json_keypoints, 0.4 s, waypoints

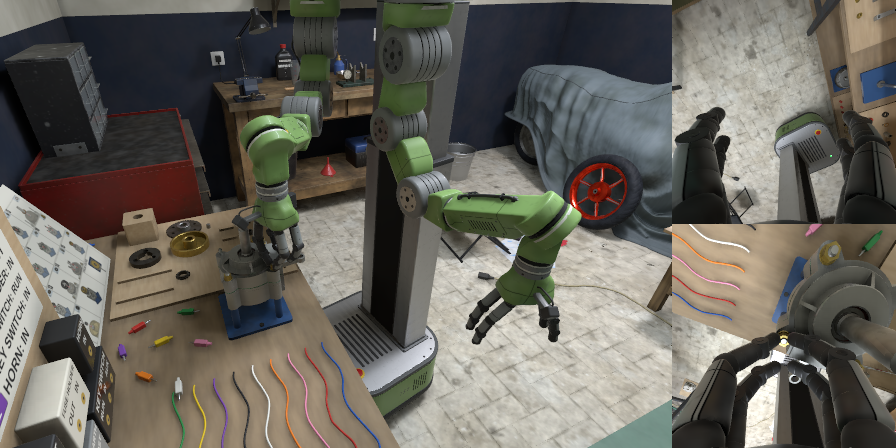R 435 220 162, 0 0 -100, 25 -97 0, 7, tips 19 -11 147, 18 12 147, -18 11 146, -18 -12 146. L 114 573 70, 0 0 -100, 85 -53 0, 126, tips 18 74 147, 18 -74 147, -18 -74 147, -18 74 147. Base. Camera 693 832 645, -47 -71 -52, -83 55 -1
{"right": {"points": [435.5, 220.3, 282.0, 432.1, 233.0, 162.0, 438.7, 207.0, 162.0], "thumb": [18.8, -10.9, 146.9], "index": [18.4, 11.9, 146.8], "middle": [-18.4, 11.1, 146.5], "ring": [-18.4, -11.7, 146.4]}, "left": {"points": [114.0, 572.6, 189.9, 176.4, 534.6, 69.9, 52.1, 611.4, 69.8], "thumb": [18.4, 74.0, 146.6], "index": [18.4, -74.1, 146.5], "middle": [-18.4, -74.1, 146.5], "ring": [-18.4, 74.1, 146.5]}, "base": [0.0, 0.0, 0.000]}

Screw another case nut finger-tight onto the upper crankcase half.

{"right": {"points": [435.2, 219.9, 281.7, 432.5, 229.3, 161.7, 437.0, 209.8, 161.7], "thumb": [18.8, 5.1, 139.3], "index": [18.4, -10.2, 135.3], "middle": [-18.4, -10.6, 136.1], "ring": [-18.4, 10.3, 136.1]}, "left": {"points": [113.8, 572.6, 190.0, 176.3, 534.4, 70.1, 52.0, 611.2, 69.9]}, "base": [0.0, -0.1, 0.000]}
